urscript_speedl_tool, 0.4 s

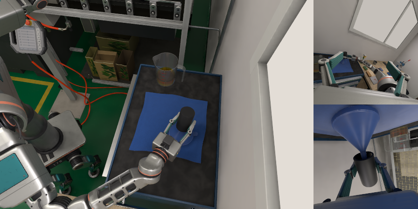R 110 825 415, 56 13 82, -83 0 56, 58. L -443 418 681, 72 7 -70, -66 -25 -71, 144. Camera 949, -1 86 52, 100 1 0

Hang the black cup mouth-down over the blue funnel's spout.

speedl(in_tool([0.051, 0.001, 0.006, 0.00, 0.00, 0.00]), a=5) # right
rq_move(170) # right
speedl(in_tool([0.000, 0.000, 0.000, 0.00, 0.00, 0.00]), a=5) # left
rq_move(0) # left
